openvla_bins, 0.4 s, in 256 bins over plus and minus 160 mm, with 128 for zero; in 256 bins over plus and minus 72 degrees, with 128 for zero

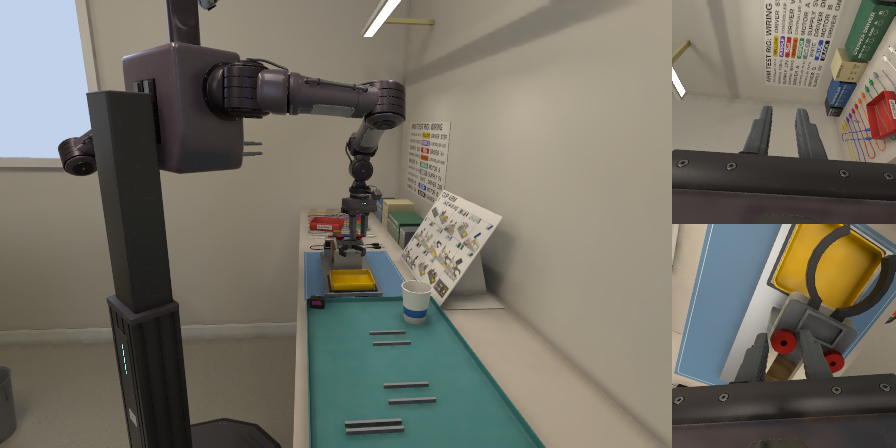R 72 33 1198, -2 97 26, -81 14 -58, 32. L -294 -286 1405, 89 -11 44, -1 97 26, 24. Base. Camera 1349, 2 -97 -26

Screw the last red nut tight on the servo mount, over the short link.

128 128 128 129 46 106 75 128 128 128 128 128 128 55 128 128 128
